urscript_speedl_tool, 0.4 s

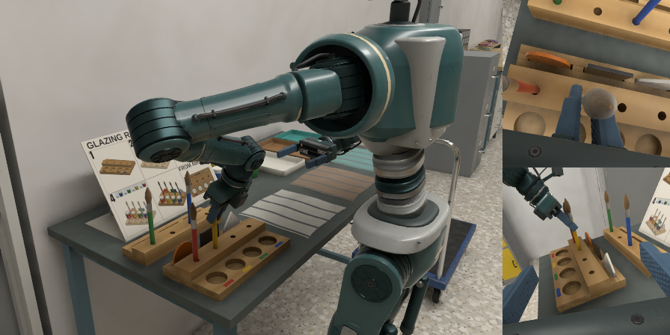R 124 419 1200, -77 9 -63, -63 0 78, 110. L -94 481 958, -40 87 29, 59 0 81, 12. Base. Camera 614, 0 35 94, 100 1 0

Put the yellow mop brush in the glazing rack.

speedl(in_tool([0.000, 0.000, 0.000, 0.00, 0.00, 0.00]), a=5) # right
rq_move(0) # right
speedl(in_tool([-0.012, 0.002, 0.023, 0.00, 0.00, 0.00]), a=5) # left
rq_move(254) # left
set_base([0.000, 0.000, 0.000])
